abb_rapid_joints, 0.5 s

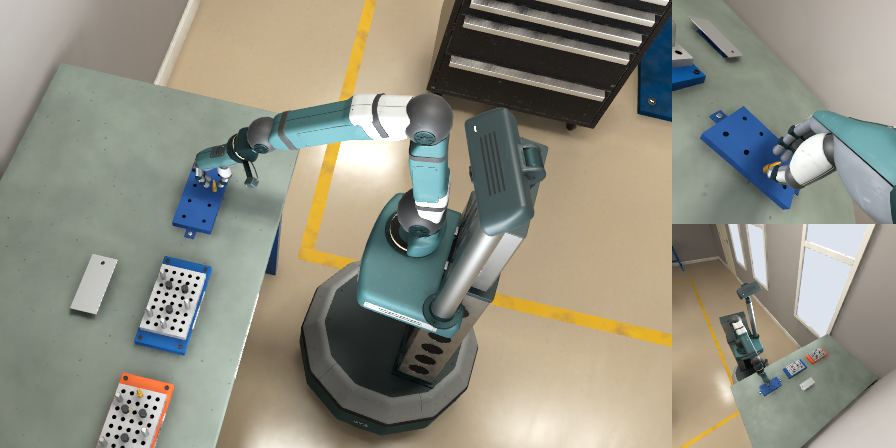R joints -9 4 120 19 0, 541 90 923, 0 0 -100, 99 15 0, 16, tips 15 31 125, 24 62 126, 7 62 125. Torso joints 476. Base. Camera 111 931 2451, 7 -48 -87, -94 -33 10
MoveAbsJ [-8.9,3.6,120.0,19.2,0.0], vmax, fine, tool0;
g_MoveTo 16.3;
Set_thumb [14.9,30.9,124.8];
Set_index [23.8,62.2,125.5];
Set_middle [6.5,62.4,125.5];
Set_torso [476.1];
Set_base [0.0,0.0,0.0];

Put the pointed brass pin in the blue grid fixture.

MoveAbsJ [-8.5,6.0,122.2,14.5,0.0], vmax, fine, tool0;
g_MoveTo 16.7;
Set_thumb [14.9,30.9,125.0];
Set_index [23.8,62.1,125.5];
